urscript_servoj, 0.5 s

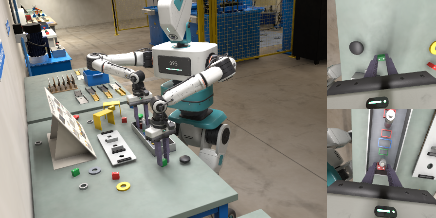R joints 98 38 -104 134 88 -79 37, 301 -123 882, 1 0 -100, 85 -53 1, 39. L joints 105 27 -123 76 111 -69 117, 552 195 873, 0 0 -100, 97 -24 0, 27. Torso joints 344. Base. Camera 1530 970 1606, -74 -57 -37, -58 81 -8
servoj([1.7023, 0.6682, -1.8132, 2.3310, 1.5291, -1.3848, 0.6381]) # right
rq_move(177) # right
servoj([1.8393, 0.4735, -2.1529, 1.3290, 1.9372, -1.1986, 2.0447]) # left
rq_move(201) # left
set_torso([0.344])
set_base([0.000, 0.000, 0.0000])

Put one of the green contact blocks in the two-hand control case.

servoj([1.7507, 0.6803, -1.7602, 2.3398, 1.6163, -1.4213, 0.6261]) # right
servoj([1.8795, 0.4856, -2.1375, 1.3792, 1.9400, -1.2266, 2.0539]) # left
rq_move(223) # left
set_base([0.000, 0.000, -0.0001])
